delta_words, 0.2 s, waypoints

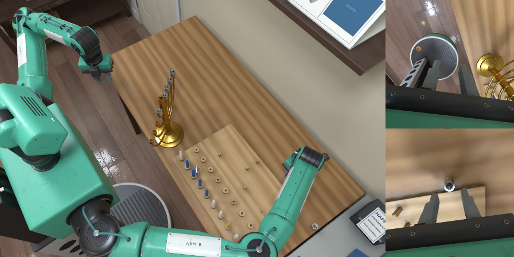R 352 1072 348, -1 100 0, 54 0 -84, 40. L -373 864 688, 0 100 0, 100 0 4, 34. Base. Camera 1146, -3 88 48, 100 3 0

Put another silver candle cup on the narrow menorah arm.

R right 3 down 3 tipaway 0 L right 0 tipaway 0 B500500500
